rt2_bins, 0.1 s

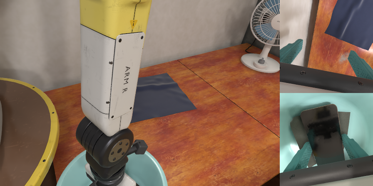R 361 -222 21, 0 0 -100, 39 -92 0, 72. L 577 293 285, 0 0 -100, 0 -100 0, 110. Camera 311 -428 547, 38 68 -62, 89 -46 3

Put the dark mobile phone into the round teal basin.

0 128 128 128 128 128 128 50 128 128 128 128 128 128 0
